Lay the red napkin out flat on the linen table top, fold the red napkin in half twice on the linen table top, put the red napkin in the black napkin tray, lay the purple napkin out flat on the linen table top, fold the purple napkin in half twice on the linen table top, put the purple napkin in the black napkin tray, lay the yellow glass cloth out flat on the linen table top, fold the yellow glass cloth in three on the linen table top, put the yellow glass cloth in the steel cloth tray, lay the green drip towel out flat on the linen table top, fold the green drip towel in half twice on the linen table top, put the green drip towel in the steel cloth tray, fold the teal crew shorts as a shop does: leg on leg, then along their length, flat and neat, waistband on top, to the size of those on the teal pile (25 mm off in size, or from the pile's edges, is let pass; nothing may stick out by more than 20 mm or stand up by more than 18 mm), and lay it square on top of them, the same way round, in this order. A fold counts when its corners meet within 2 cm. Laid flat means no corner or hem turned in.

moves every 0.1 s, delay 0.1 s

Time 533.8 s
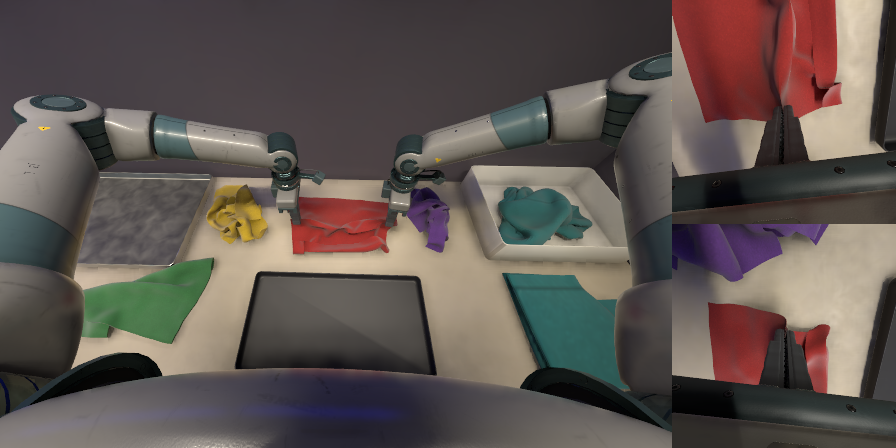C556 R541656360500600501482501402003e607545332 L468656361500600500501500400002e392561335

R504452496500492500500 L495453495
R504452495500491500500 L495453494500502501500
R503453494500491500500 L496452493e493472496
R503452488499493500500e508471489 L496452488499501500500
R502452481499495499500 L497451481
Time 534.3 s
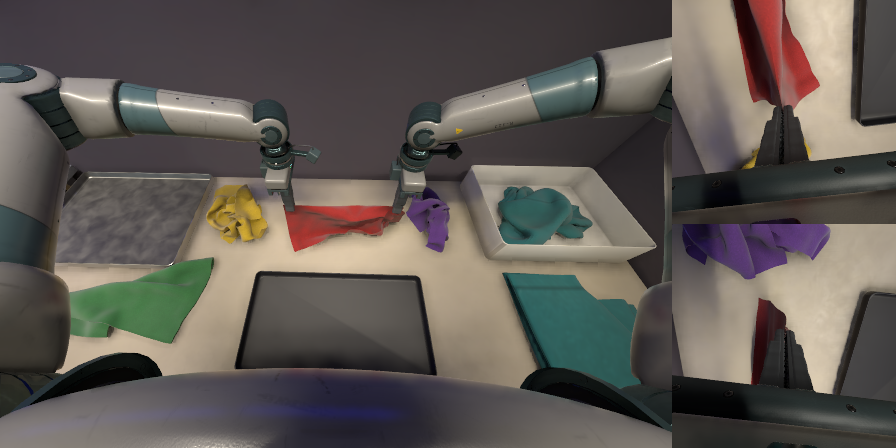C556 R542637358499600501494501400003e612533328 L466637360499600501498501400002e388549333

R501455470 L497455470
R501461459 L497460460500501500500
R500466451 L497466451
R500470448e511478484 L497470449
R499476454 L497476454e493483493
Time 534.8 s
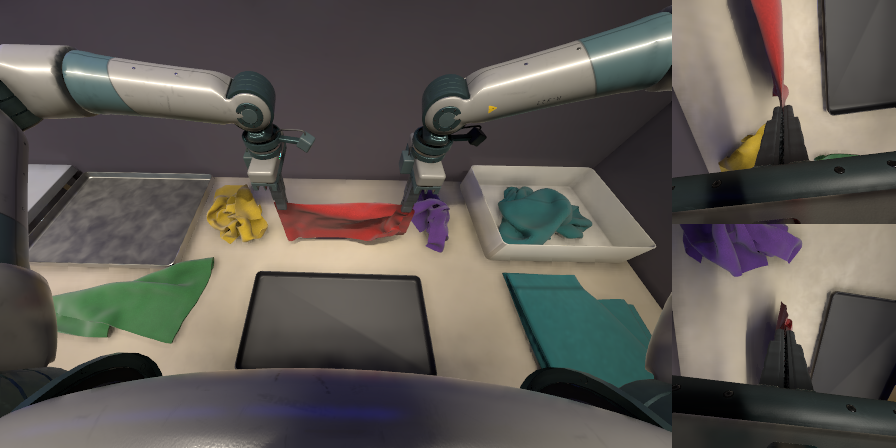C556 R543620344500600501497501400003e617521322 L465620346500600501497501400002e383539330

R499483463499499500500 L498483463
R499490477 L499490477
R500495488 L499496488
R500498495
hold
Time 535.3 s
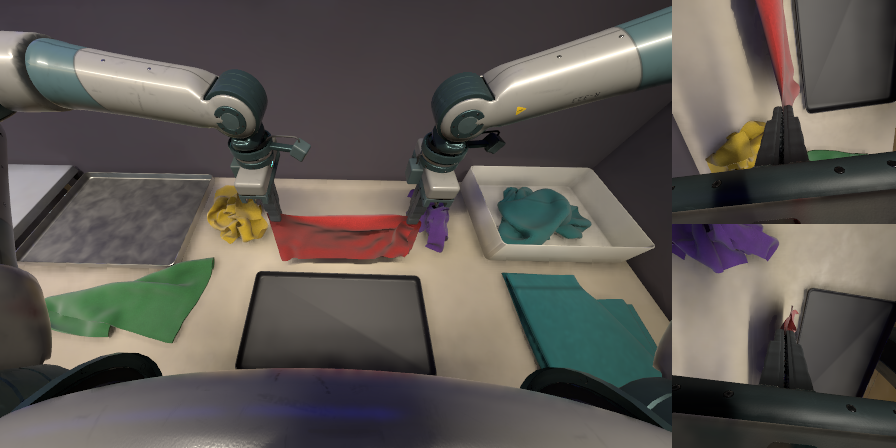C556 R542615333500600500498500400003e619516318 L464615334500600500497500400002e381534328

hold
hold
R500499491499500500500 L500499491498500500500
R500500483496500500500 L499499483496500500500
R500500471493501500500 L498500472493500500500
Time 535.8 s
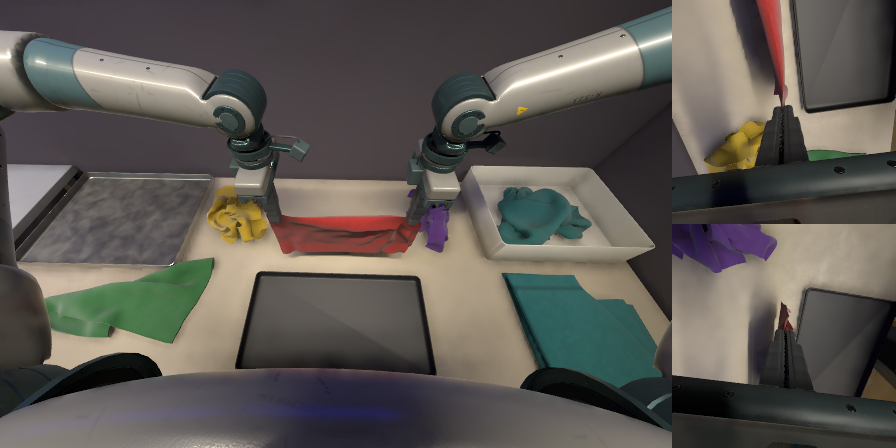C556 R542615331500600499498499400003e620516318 L464615333500600499497499400002e381534327

R500501461489501500500 L498501463490500500500
R500504456486500501500e502508501 L498503457486500501500
R500508457484500501500 L498507458483500501500
R500518467485500501500 L498518466485500501500
R500527479489500500500 L499527478488500500500
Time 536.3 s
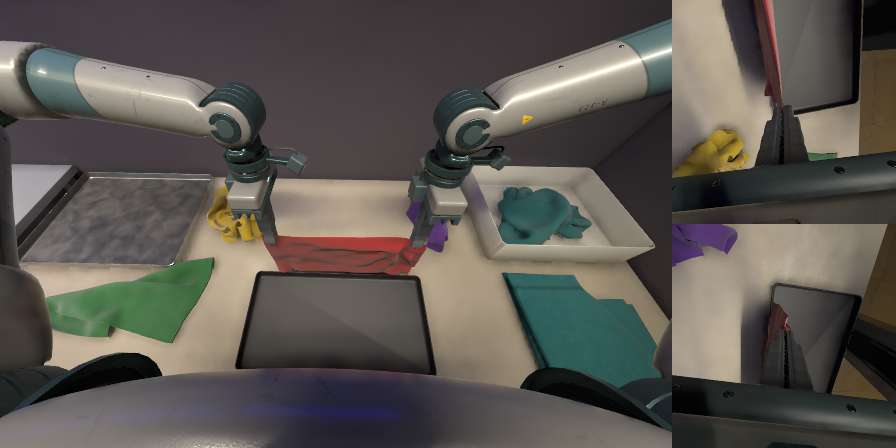C556 R542617316499599483497483402003e621518318 L463616319499598483497483402002e380536328

R500527498493500500500 L499527497e502520503
R501520514496500500500 L500519515496500500500
R501511528e495510506 L500511528
R502506535 L500506535
R502506539500500500500 L500506539500500500500
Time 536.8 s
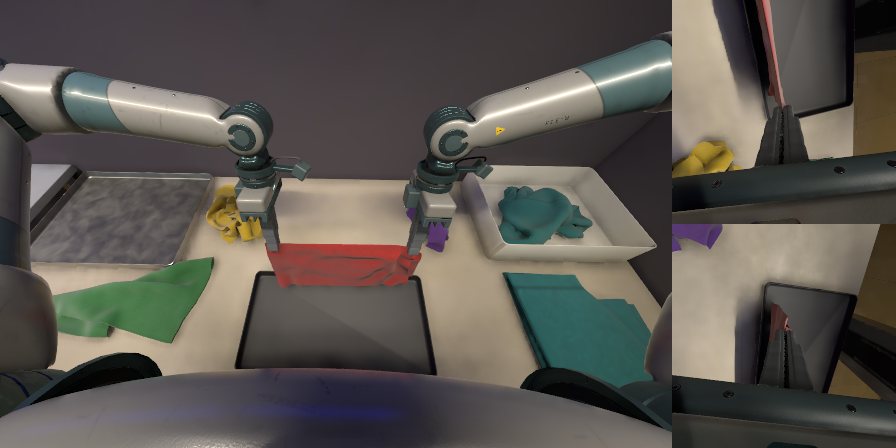C556 R543625319499596474497474404003e620525321 L463624321499596473497473404002e381543329

R502508540499500500500 L501508540499500500500
R501514538498500500500 L501513538
R501519536498500500500 L501518536498500501500
R502523533498500499500 L501522533498500501500e514513509
R502525531498500499500 L501525531497500500500
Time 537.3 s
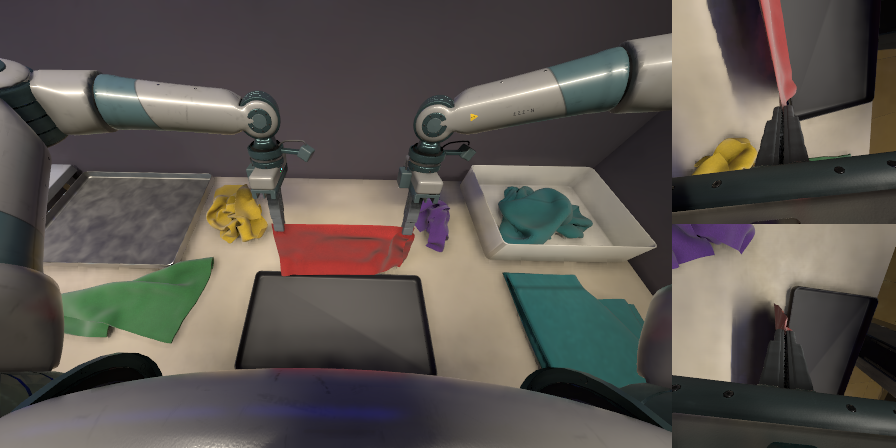C556 R543630335499596471497471404003e616530325 L463629337499596471498471404002e384547331

R501527530497500500500e482521515 L502527530497500500500
R501527529496500500500 L501529529496500500500
R501529527496500500500 L501530527496500500500
R501531525496500500500 L500532526496500500500
R501531524496500500500 L500532525496500500500
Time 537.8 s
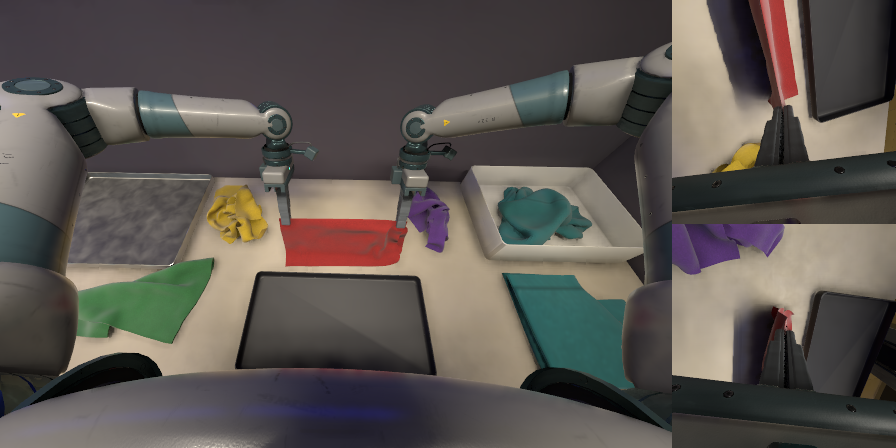C556 R543642347499594465497465406003e610540330 L464642349499593464498464407002e391555335

R501531524495500500500 L500532524496500501500
R501531524495500500500 L500532524496500501500
R501532525495500500500 L500531525496500501500
R501531525495500500500 L501531526495500500500
R501530526495500500500 L501530526495500500500e537524509
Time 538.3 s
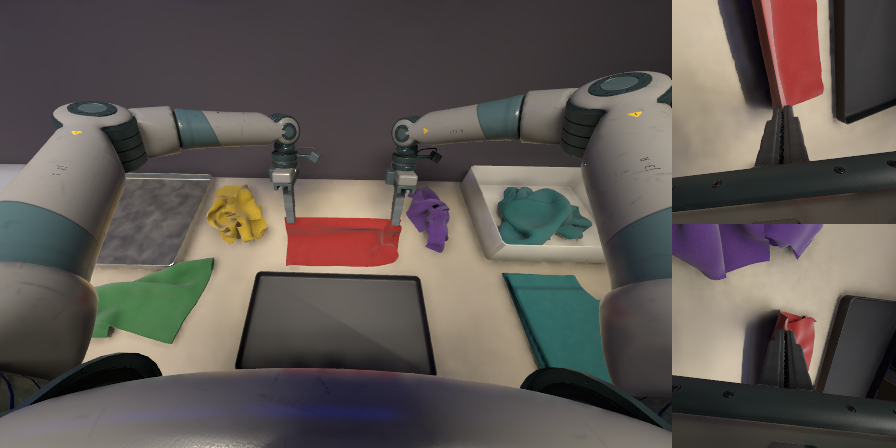C556 R544656358499591458497458410003e601553335 L464656360499591458498458409002e400565338

R501527528496500500500 L500528528496500500500
R501523530 L500524530
R501517528 L501517528499500501500
R501511523 L501511523
R501506514 L501505514
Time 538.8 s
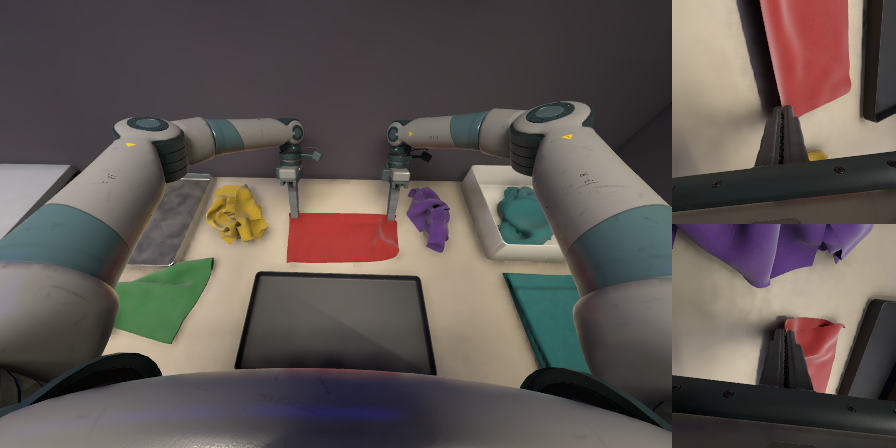C556 R544666371498588453497453412003e587566338 L464666373499588452498452412002e417574341

hold
hold
hold
R500499499
hold
R500499499500500500520 L500499499500500500520
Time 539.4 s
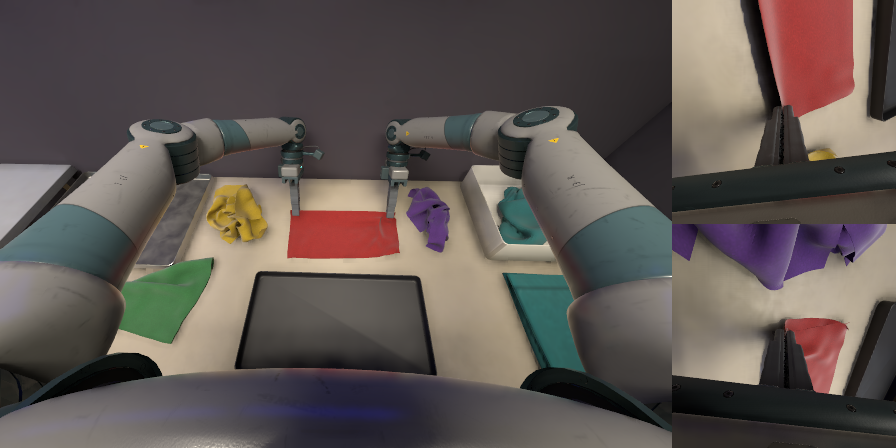C556 R544667373498589454497454411003e585567339 L464667375498588453498453412002e419575342

hold
hold
hold
hold
hold
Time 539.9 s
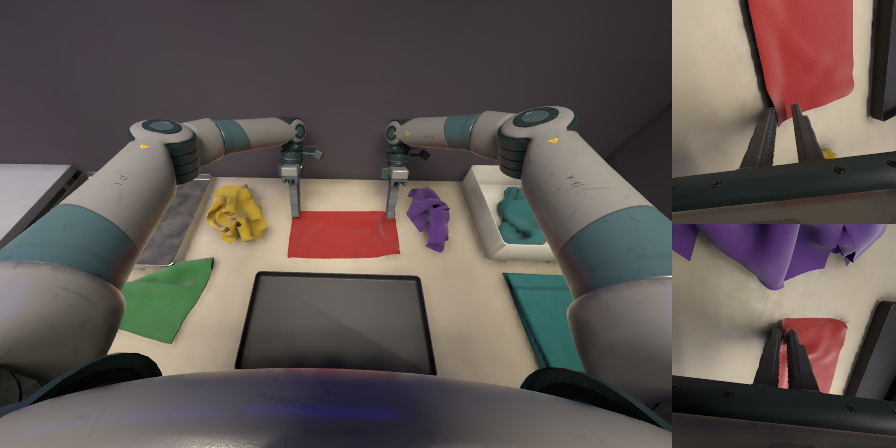C556 R544667373498589454497454411022e585567339 L464667375498588453498453412022e419575342

hold
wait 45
R500494502 L500494502
R500489507 L500489507
R500480512 L500480512
R501473513500500500505 L500473514501499500505
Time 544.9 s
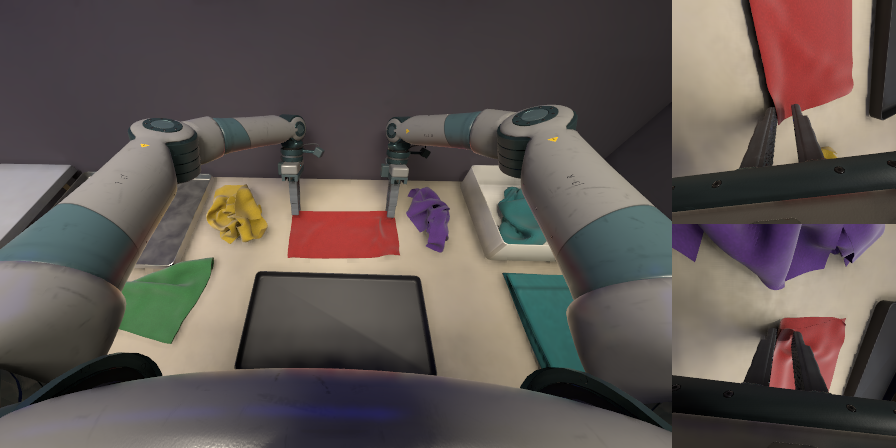C556 R544665374498589454497454411023e584567339 L465665376499588453498453412022e420574342

R501469511503502499500 L500469512504496501500e499480504
R500468506507505498507e512471500 L500468507507493502507
R499470499511508497500 L501470499511489503500
R498471493514510497508 L503471494514486503507
R497473487515511497500 L503472488516483503500
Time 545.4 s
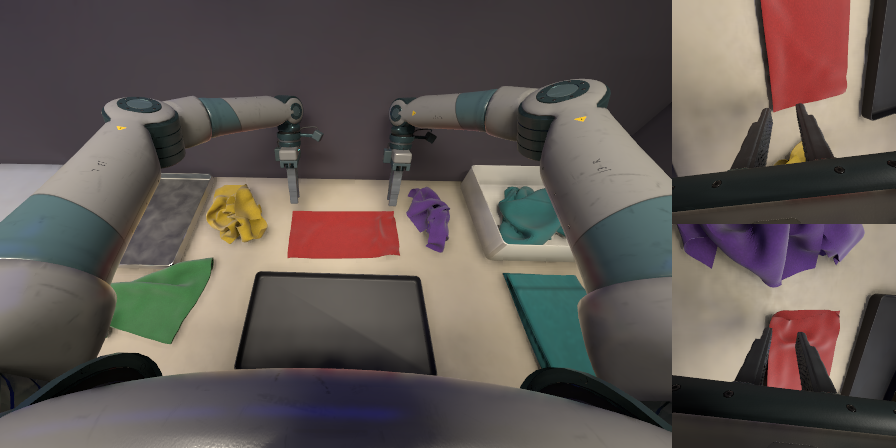C556 R544653378498592461491461408042e587557339 L465653380500592461507461408041e416566342

R496473481516511497507 L503473483516483503508
R495474474516512497500 L503474476516482503500
R494474468516512498508 L504475470515483503507
R493476460516512498500e521476488 L504476463515483503500e470472488
R492477455515511498503e518461484 L504478459515483503504
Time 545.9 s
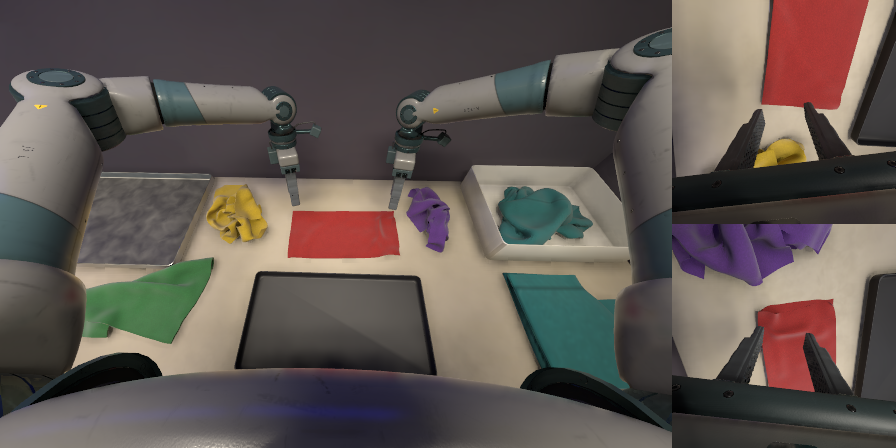C556 R542643369498599484474484405057e603539333 L466643372502599484531484406056e398553338

R493481457513509498500 L504482461513485502500
R495485463510508499500 L503487466510488501500
R496492475 L501492478
hold
L500498496500499501500
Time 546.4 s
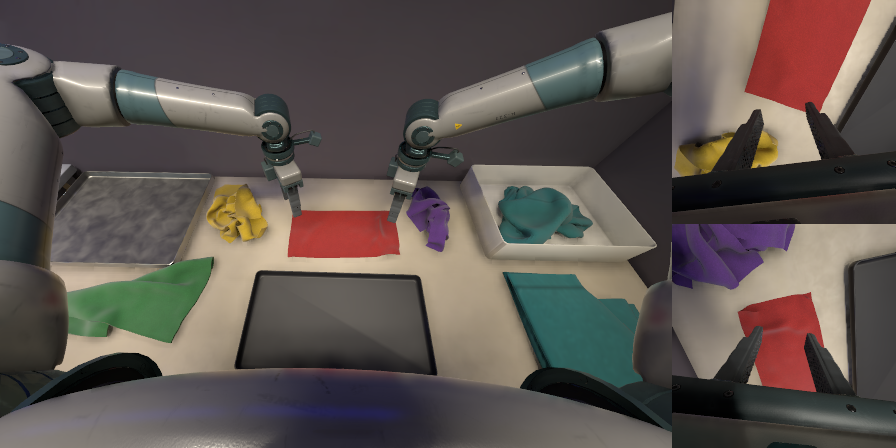C556 R540636355500600500463500407060e609526329 L468636360500600500548500412060e390544335

hold
hold
L500499498
R500499497500498500500 L500499499500502500500
R500499496500495499500 L500499502500505500500
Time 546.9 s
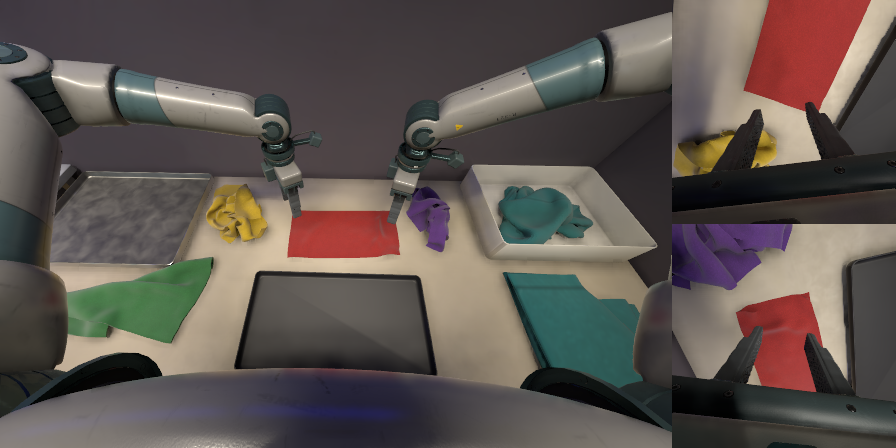C556 R540636354499600500463500407060e609525328 L467636359500600500548500412060e390544334

R500500494500491499500 L501500506500511500500
R499500492500486500500 L502500509500516500500e506499503
R498500490500483500500 L503500511500520500500
R497500489500481500500 L504499511500522500500
R497501488500481500500 L505499511500523500500
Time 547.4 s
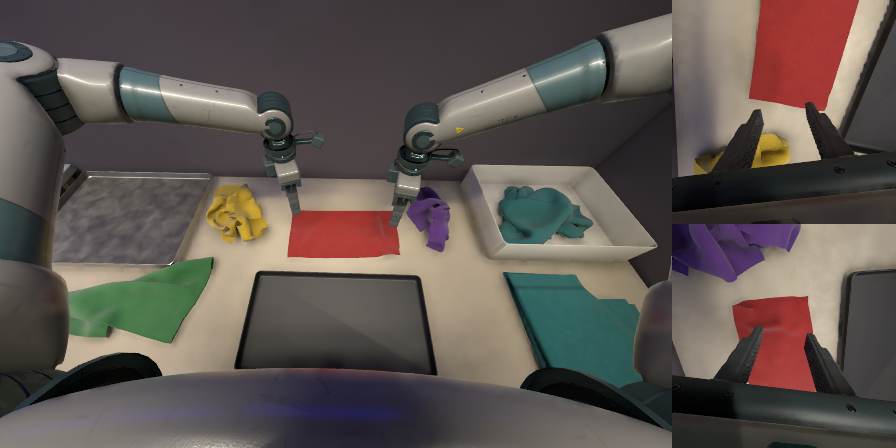C556 R539636352500600500479500402060e609525328 L468636362500600500530500405060e391543335

R496501489500481500500e496500503 L505500511500523500500
R495502490500481500500 L506500511500522500500
R494502490500480500500 L507501510501522500500
R494503489500480500500 L508501509501522499500
R493502490500480500500 L509501509501523499500
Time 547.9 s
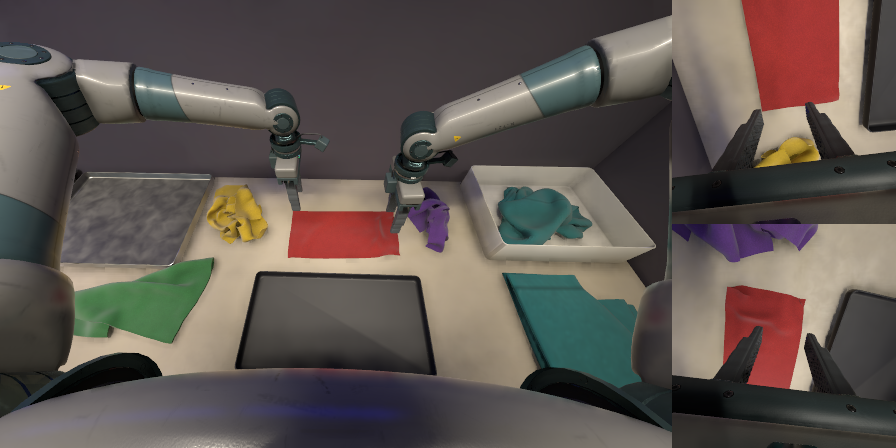C556 R538638348500600500507500400060e608526329 L470638367500600500498500400060e395545337

R493502491500481500500 L509500509500523500500
R492503492500481500500 L510501508500523500500
R491503492500481500500 L511501507500522500500
R491504492500480500500e489502505 L511502506500522500500e514502505
R491504492500480500500 L511502506501522500500
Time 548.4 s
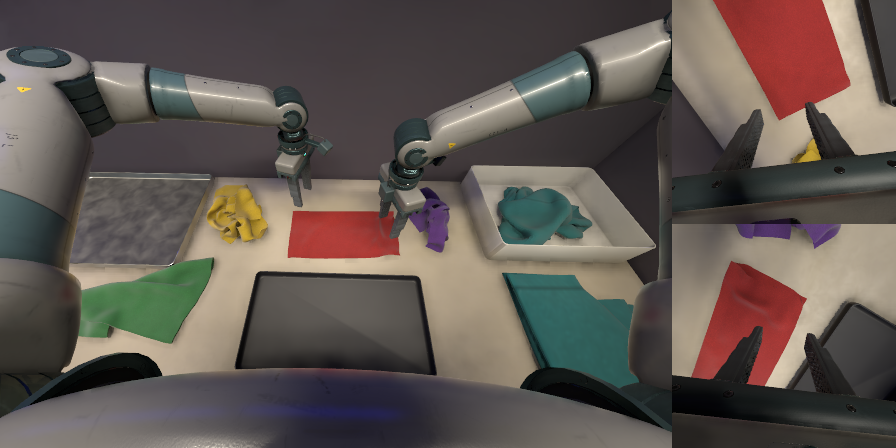C556 R534640345500600500534500406060e606528330 L474638371500600499466499406060e399546338

R490504493500480500500 L511502506501523500500
R490504494500481500500 L512501505501523500500
R490504495500481500500 L512502504500523500500
R489504495500480500504 L513503503500523500500
R488505495500479500500 L514504503500522500500
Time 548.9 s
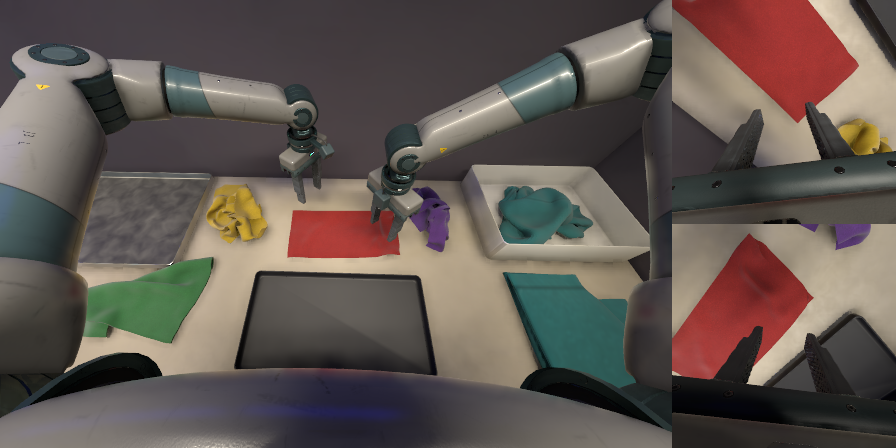C556 R530641343500600500559500419060e601527332 L479639373500600500437500422060e404546340

R486505495500478500500 L515504503500522499504e516503505
R484506495500478500500 L516505502500523499500
R482506496500477500500 L518506502501523500500
R479507496500477500500e477505510 L519509502501523500500
R478508497500477500500 L522510502501522500500
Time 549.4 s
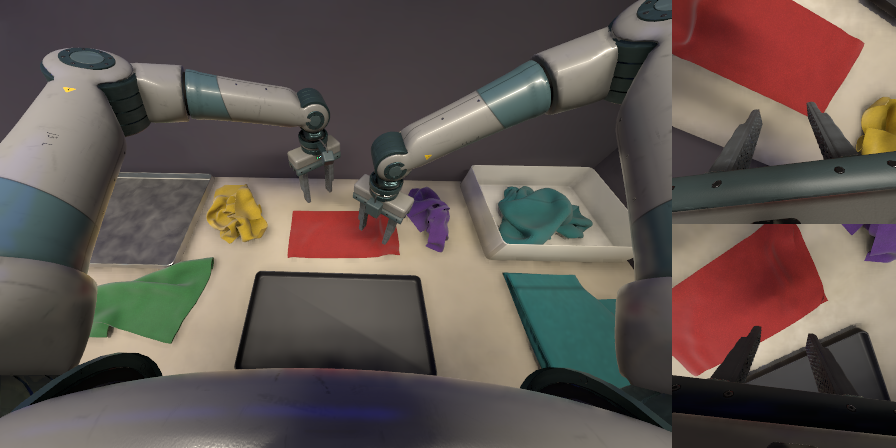C556 R524644341501600500581499442064e596530335 L486642375500600500416500446064e410548342

R476508496501478500503 L523511502500522500500
R475509497501478500500 L525512501500522500500
R474509497500478500496 L526512501500523500503
R473510497500477500497 L527513500500523499500
R472510497500477500500 L528514499500523499496
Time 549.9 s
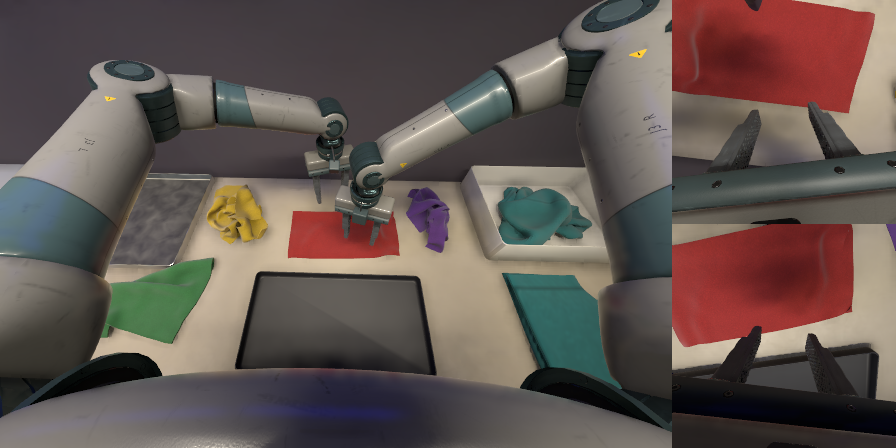C556 R514649340501600500596499471063e585533339 L496647376500600499403499476067e420553345

R474509498500479500500 L525512499501520499500
R478508498500483500500 L522510498501517500500
R485505499500488500500e485505503 L515507498501512500500
L509503499
hold
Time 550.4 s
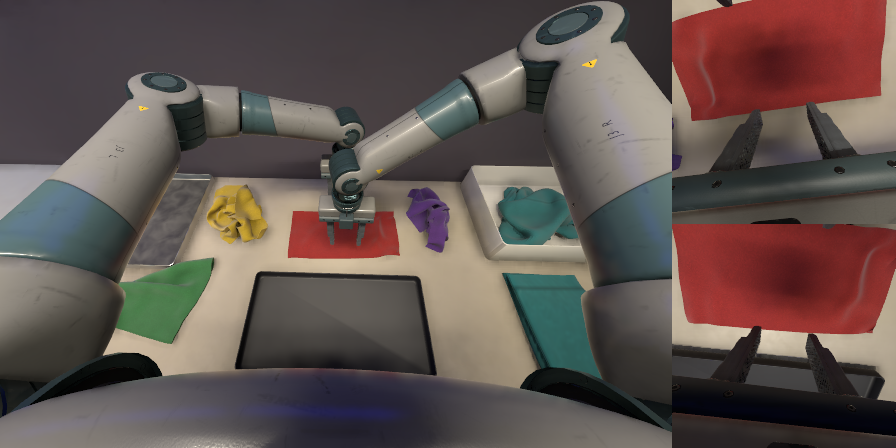C556 R505652340501600500600499496064e575537341 L505652376500600500400500501063e429557346

R499499499
hold
hold
R500509500 L500508500e504505500
R501520501 L499519501
R501536502 L499535501
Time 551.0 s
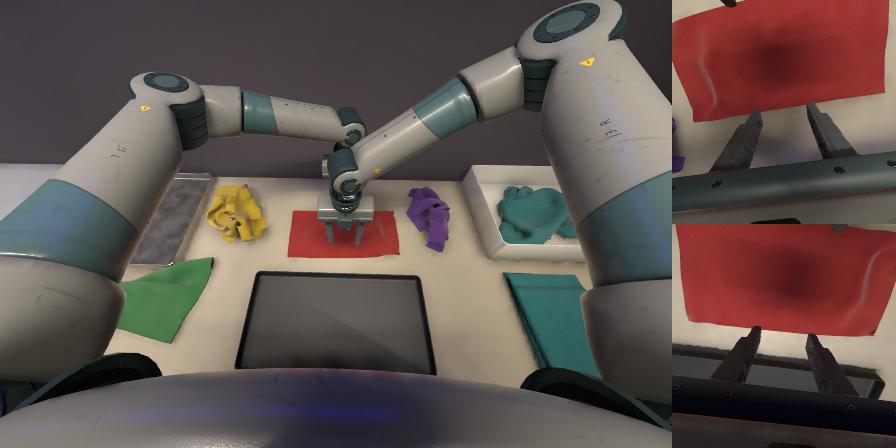C556 R505653340501600500600499497064e574536342 L506653376500600500400500502063e430558346

R501544503 L499544502
R501540501e494531503 L499540501
R501529500 L500529500
R500520499 L500519499
R500515498e503521500 L500516498e505510498
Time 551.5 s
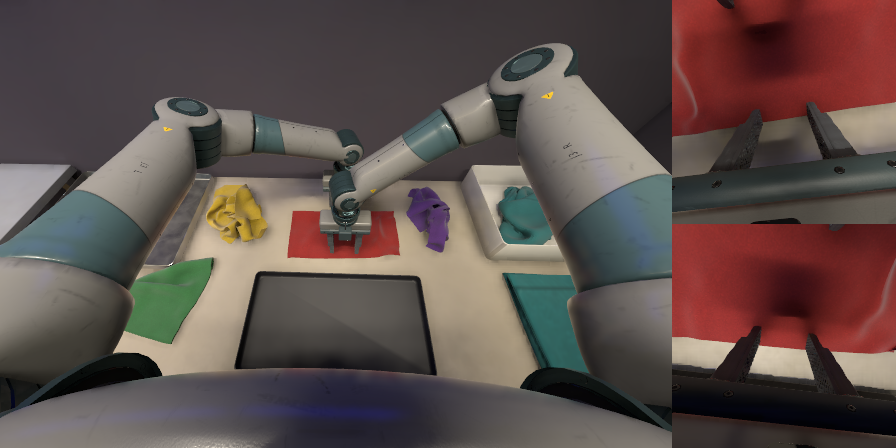C556 R505668341501600500600499497064e572548342 L505668377500600500400500502063e433567345

R500512498 L500511498
R500508500e509521498 L500508499
hold
hold
hold
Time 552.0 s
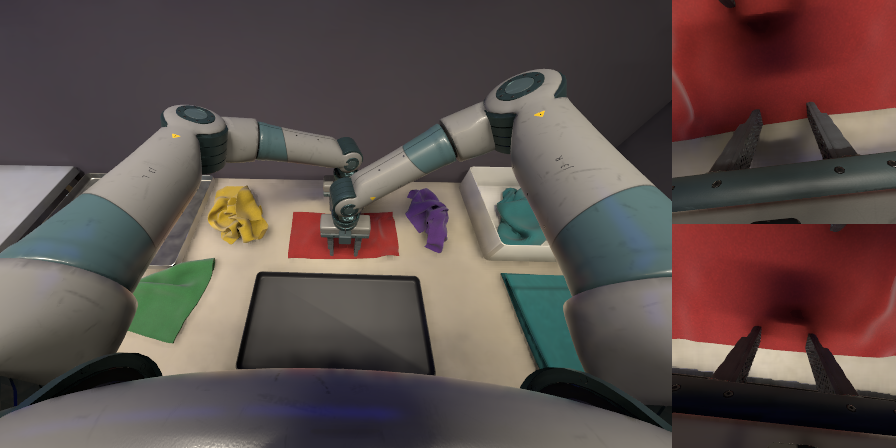C556 R505672342500600500600500497064e574556343 L505672378500600500400500502063e434571345

hold
R501508499500500500490 L500506499500500500490
R501508499500500500490 L500506499500500500490
R501508499500500499490
L499506499500500500503
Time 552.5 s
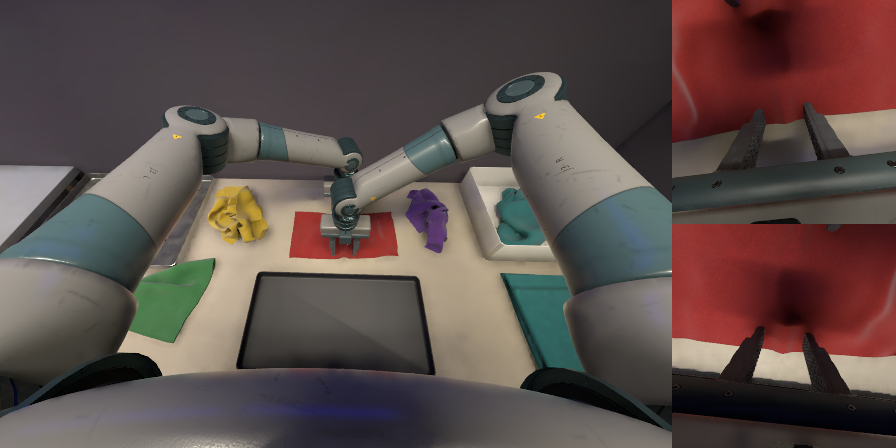C555 R505672342500600500600500497055e574557343 L506672378500600500400500502054e435571346

L499506499500500500494
hold
hold
hold
R501508499500500500492 L499506498500500500490
L499506498500500500490
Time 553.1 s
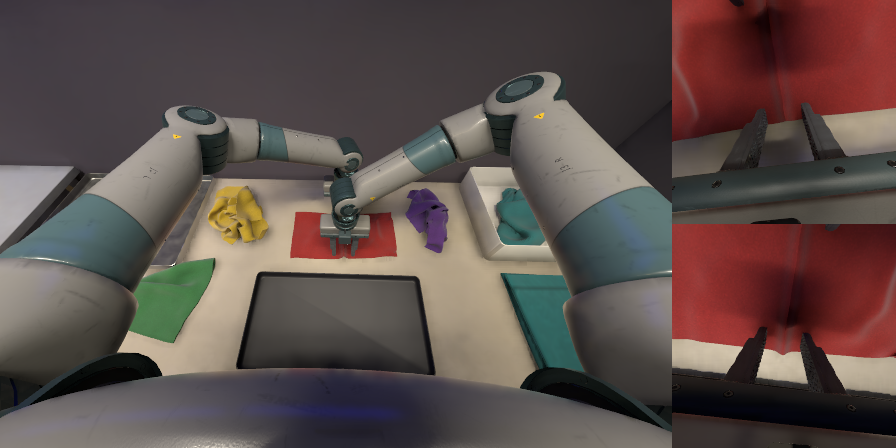C555 R505672342500600500600500498048e574557343 L506672378500600500400500502049e435571346

L499506498500500500503
hold
R501508499500500499492 L499506499500500500490
L499506499500500500490
hold
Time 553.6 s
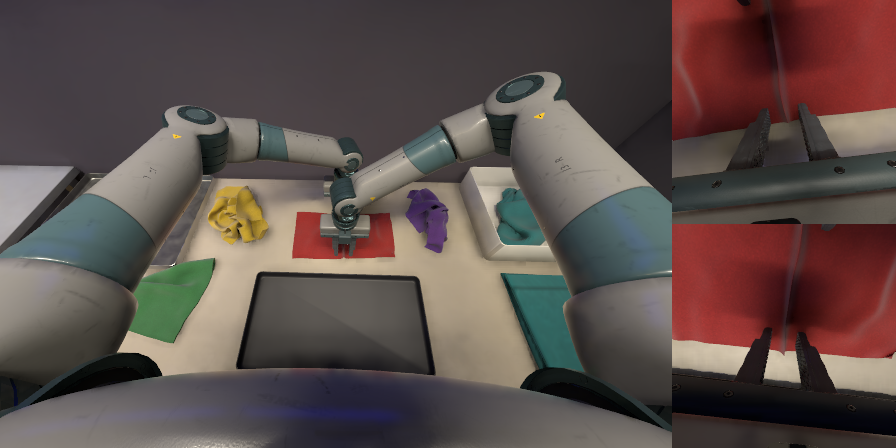C555 R504672342500600500600500498034e574557343 L506672378500600500400500502033e435571346

R502508499
R502508499500500500492 L499506499500500500493
hold
R502508499500500499490 L499506499500500500491
R502508499500500499490
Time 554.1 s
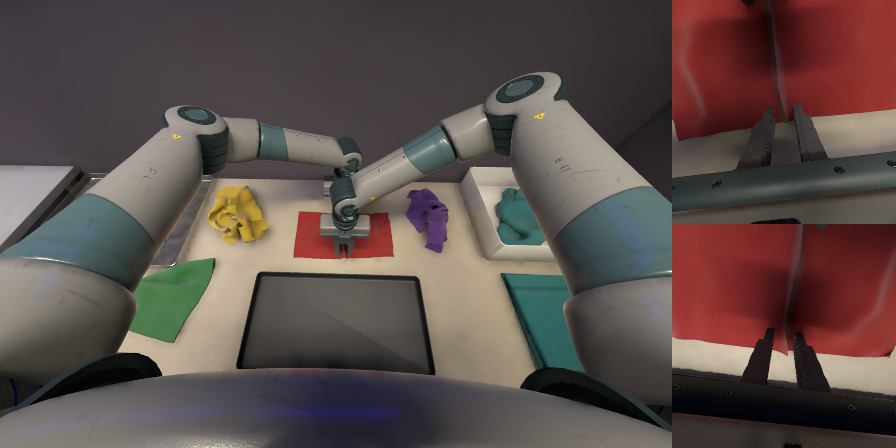C555 R505672342500600500600500498027e574557343 L506672378500600500400500502026e435571346

R502508499500500499490 L499506499500500500490
L499506498500500500490
R502508499500500500494 L499506498500500500495
R502508499500500500494 L499506499500500500495
hold
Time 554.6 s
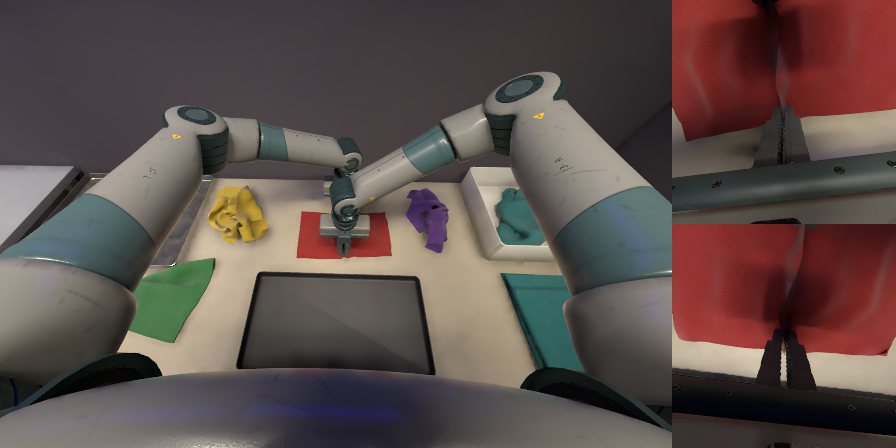C556 R504672342500600500600500498008e574557343 L506672378500600500400500502004e435571346

hold
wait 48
R502504498 L499502499
R502501498 L499499499
R502495499 L499493499
R502488499 L499486499
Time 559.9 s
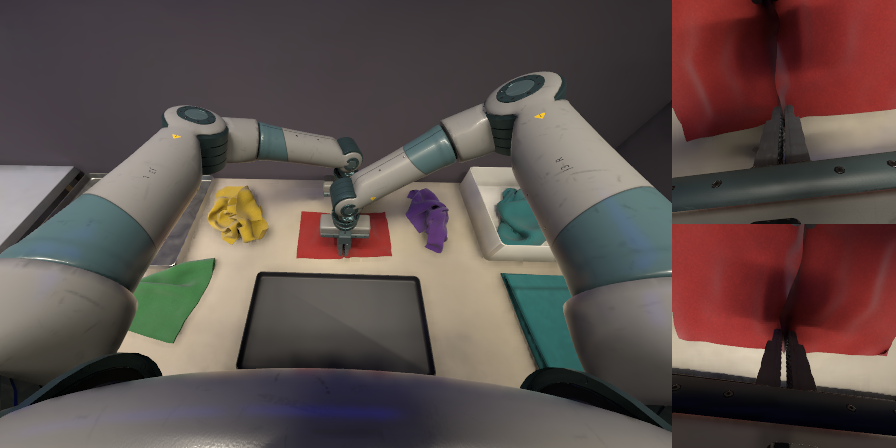C556 R505672342500600500600500498007e574556343 L506672377500600500400500502004e435571345

R501482498 L500480499
R500479498500500500495 L500478498
R500482498 L500482498
R500486499 L499486498
R500492499
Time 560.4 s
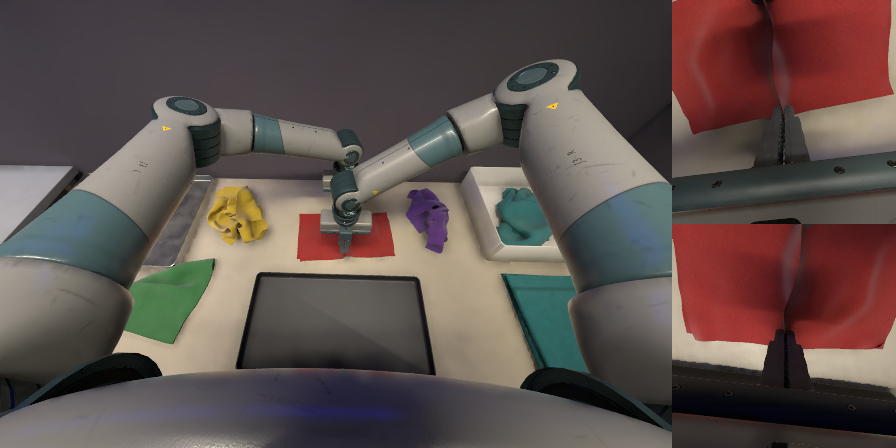C556 R505666341500600500600500498002e576552342 L505666377500600500400500502004e433566345

L500496499
L500498499
hold
R500499499
hold
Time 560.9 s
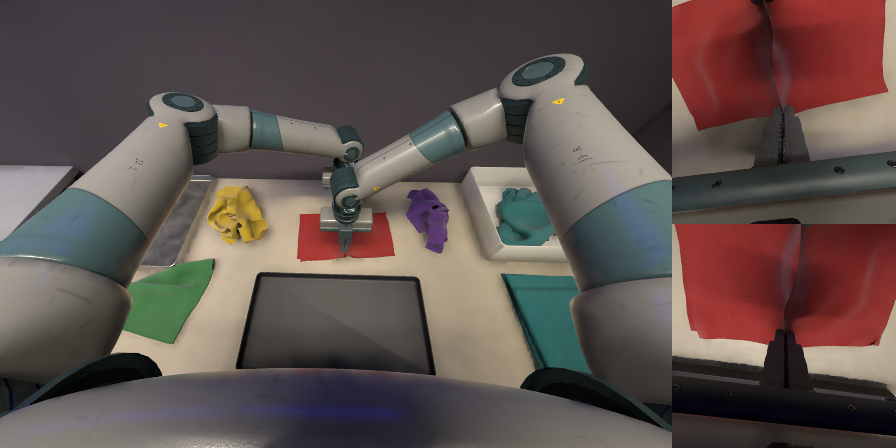C556 R505664341500600500600500498002e576551342 L505664377500600500400500502004e432565345

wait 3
R500501499500500500514
R500504500500500500540
R500513500
R499521501
R499522500
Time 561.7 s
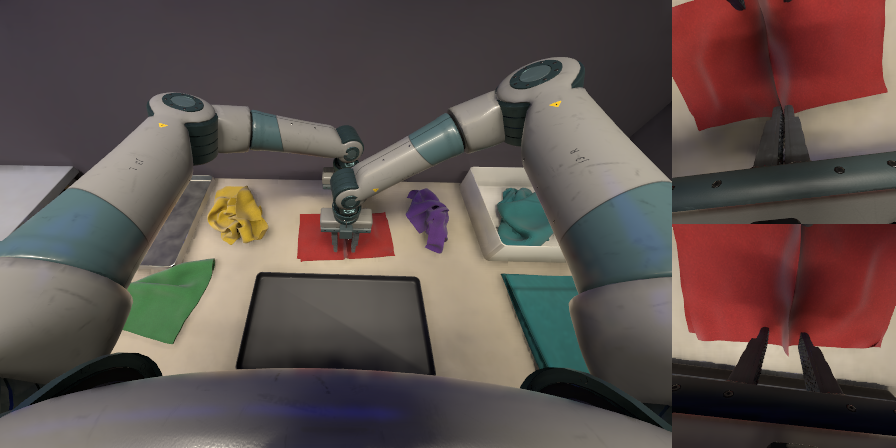C556 R505666341500600500600500498042e576552342 L505664377500600500400500502004e432565345

R500519500
R500513500
R501509499
hold
hold
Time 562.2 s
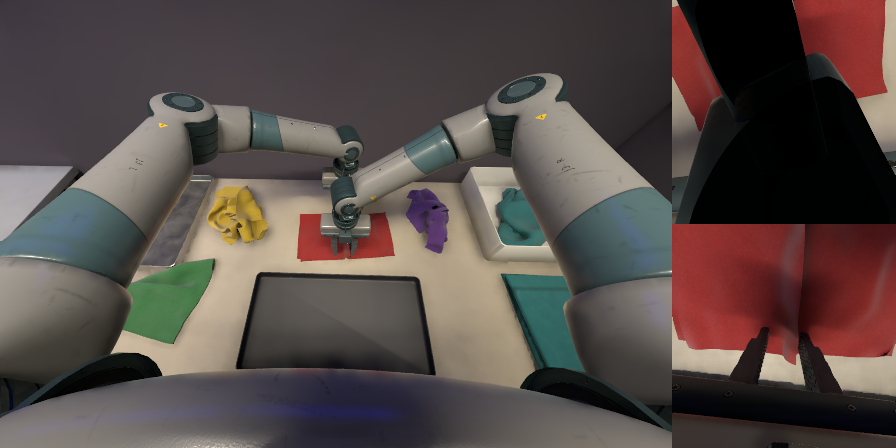C556 R505672342500600500600500498042e575557342 L505664377500600500400500502004e432565345

hold
R501505499501500500490
R501505499501500500490
R501505499500500500490
R500505499500500500492
hold
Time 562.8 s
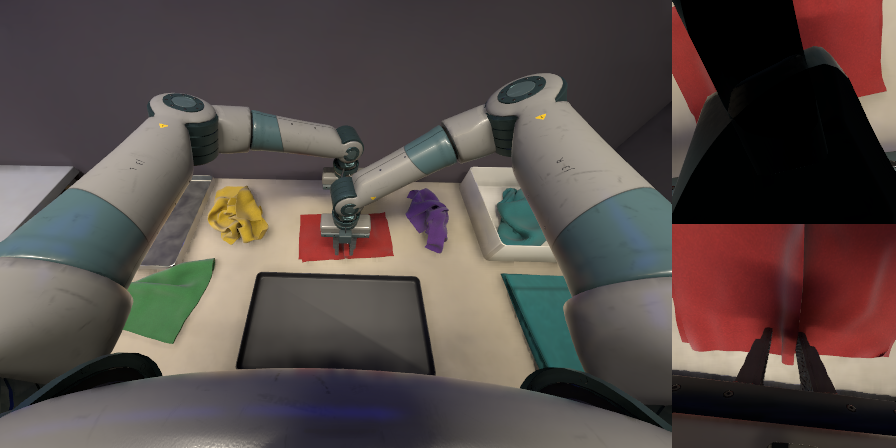C556 R505672342500600500600500498033e575557342 L505664377500600500400500502004e432565346

hold
R500505498500500500490
R500505498500500500490
R501505498500500500490
R501505498500500500490
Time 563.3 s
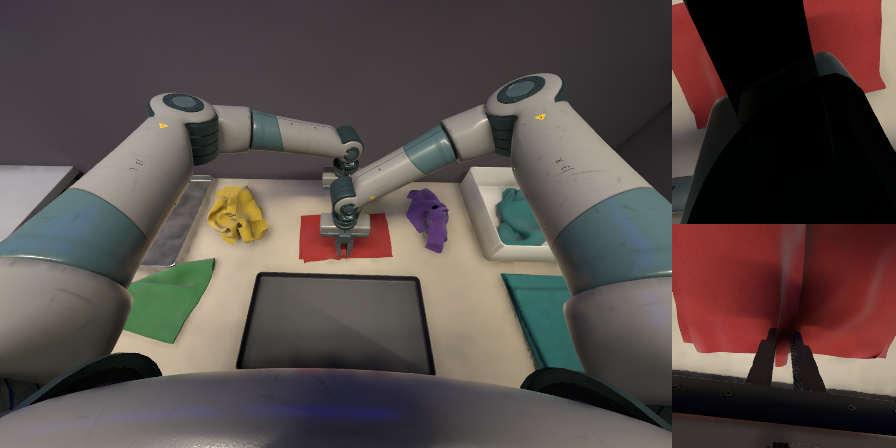C556 R505672342500600500600500498020e575557342 L505664377500600500400500502004e432565346

R502505498500500500492
R502505498500500500492
R502505498500500500493
R502506498500500500493
R502506498500500500493
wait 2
R502502498e498501500
R502499498
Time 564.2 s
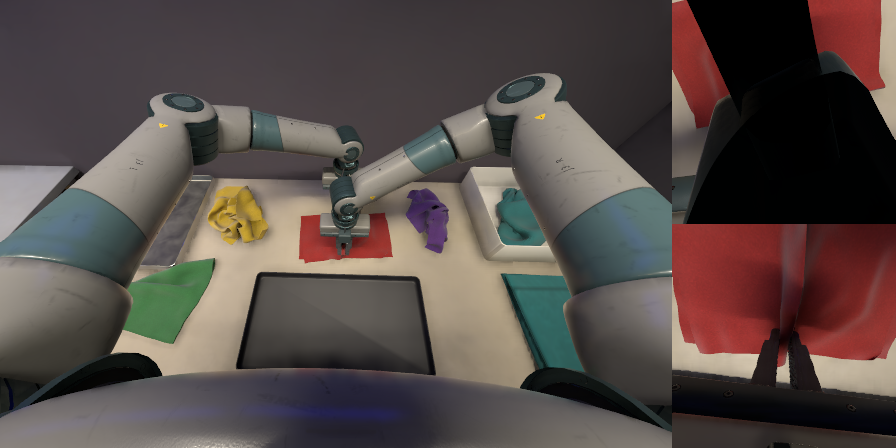C556 R504672342500600500600500498014e575557343 L505664377500600500400500502004e432565346

R502494498
R501488498
R501482498500500500495
R500480498
R500483498
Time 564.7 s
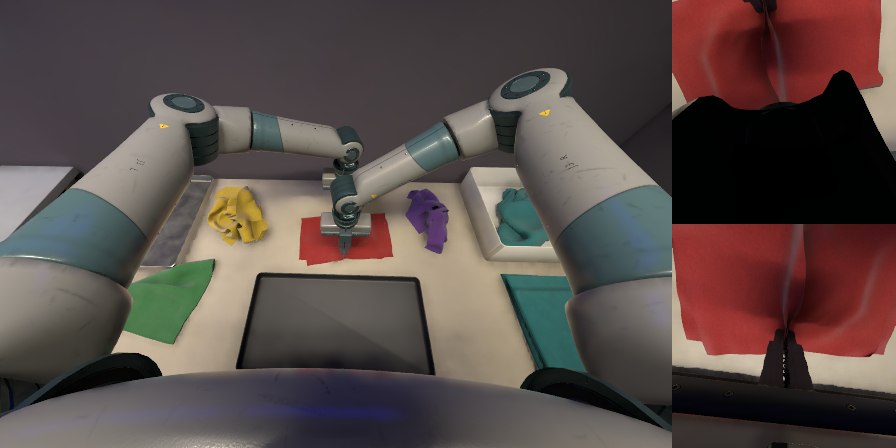C556 R505670341500600500600500498003e575555342 L505664377500600500400500502004e432566345

R500487499
R500492499
hold
hold
hold
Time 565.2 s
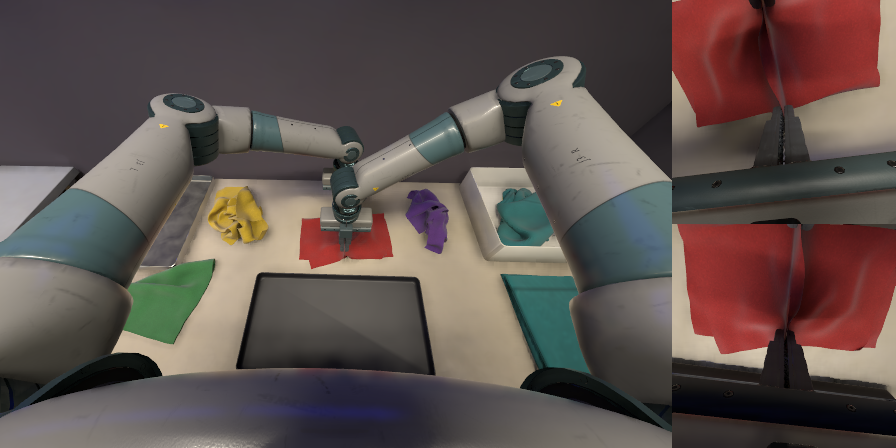C556 R505665341500600500600500498003e576551342 L505664376500600500400500502004e432566345

hold
R500502499 L500502500
R500505499 L500505500
R500509498 L500510499
R499512498 L500513499
R499514498 L500515499
R500515499501500500518 L500515500500500500517
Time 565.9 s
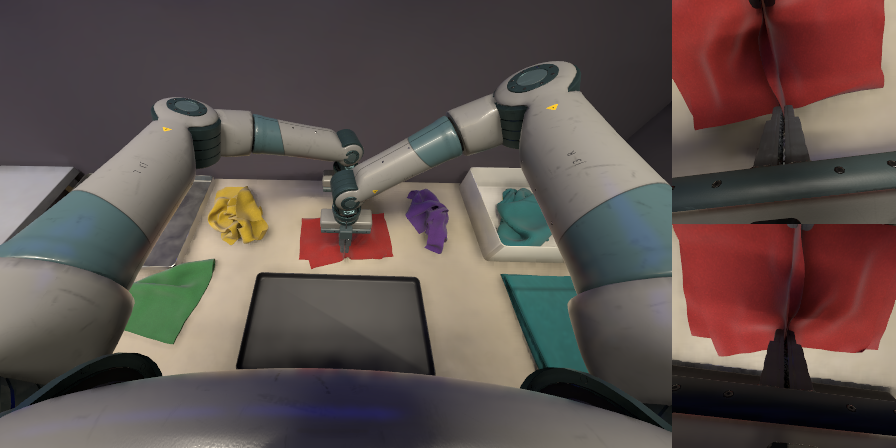C556 R505668341500600500600500498003e576553342 L505667376500600500400500502004e433568345

R500514499 L499513500
R500512500501500500531 L499511498500500500535
R500507500 L499507499
R500503499 L500504499
hold
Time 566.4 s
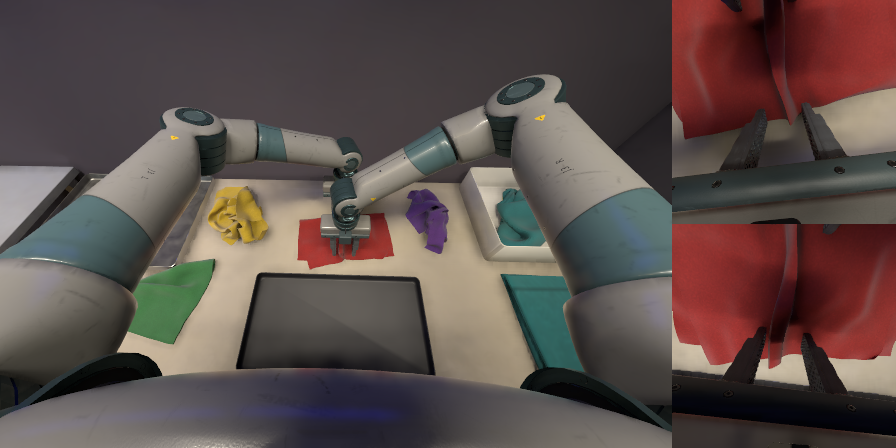C556 R505673341500600500600500498050e575557342 L505673377500600499400500502050e434571344

hold
hold
R501496499 L499494499
R501488499 L499486499
R502475499 L498474499
R504465499500501500503 L497465499501500500503
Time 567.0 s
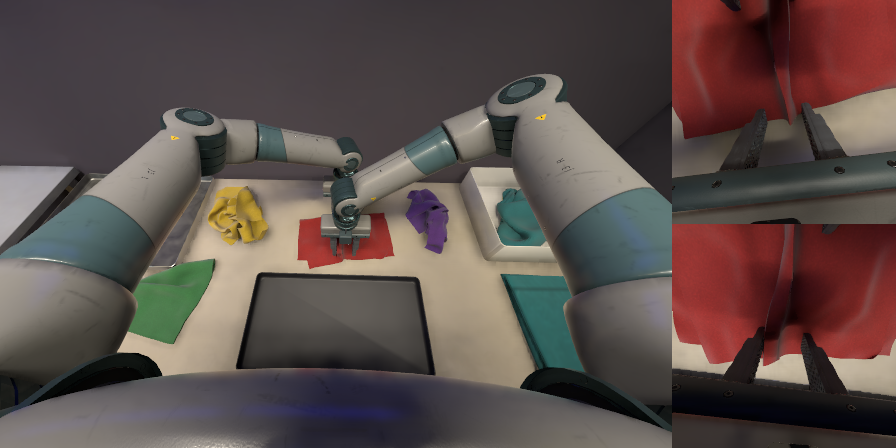C556 R505672341500600500600500498050e575557342 L505672377500600499400500502050e433571344

R506462499500504500500 L495462498501497500500
R509465498500508500508 L492465499500493500508
R514472498500513500500 L487472499499487500500e487482501
R519478498500518500505 L483477500499482500505
R524482497499521500500 L476481499500479500500
